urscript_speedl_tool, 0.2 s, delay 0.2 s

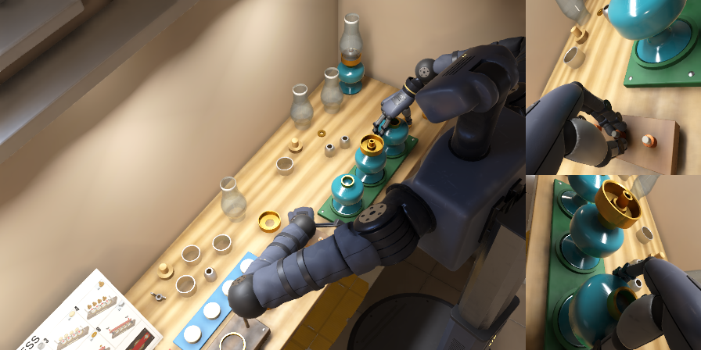R 280 1367 1192, 0 100 1, -93 1 -36, 96, tips 15 -10 124, 24 106 124, 6 105 126, -10 43 56, -22 41 51. L -21 1435 857, 0 100 0, 2 0 -100, 8, tips 15 -33 125, 24 -54 126, 6 -57 126, -10 -40 66, -21 -39 60. Base. Camera 1479, -9 79 60, 99 11 0

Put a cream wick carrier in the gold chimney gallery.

speedl(in_tool([-0.005, -0.007, -0.112, 0.00, 0.00, 0.07]), a=5) # right
rq_move(0) # right
set_thumb([0.000, -0.005, 0.000]) # right
set_index([0.000, 0.000, 0.000]) # right
set_middle([0.000, 0.000, 0.000]) # right
set_ring([0.002, -0.007, 0.020]) # right
set_little([-0.002, -0.002, 0.016]) # right
speedl(in_tool([0.001, -0.001, -0.049, 0.00, 0.00, 0.00]), a=5) # left
rq_move(255) # left
set_thumb([0.000, 0.016, 0.004]) # left
set_index([0.000, 0.000, 0.000]) # left
set_middle([0.000, 0.000, 0.000]) # left
set_ring([0.000, 0.000, -0.009]) # left
set_little([0.000, 0.000, 0.000]) # left
set_base([0.000, 0.000, 0.00])
